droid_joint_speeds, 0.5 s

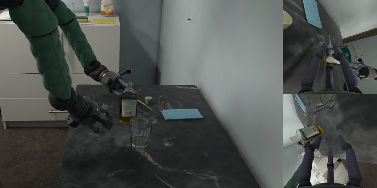R joints -7 39 48 86 144 27 52, 530 80 81, 45 59 -67, -5 -74 -67, 51. L joints 40 70 5 71 81 63 113, 651 311 72, 68 -70 -23, 16 -17 97, 22. Torso joints 277. Camera 535 -913 648, 11 90 -42, 99 -10 5

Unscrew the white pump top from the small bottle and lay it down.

[0.00, 0.00, 0.00, 0.00, 0.00, 0.00, 0.00, 0.59, 0.03, 0.17, -0.01, -0.17, -0.01, 0.02, 0.01, 0.64, 0.000]
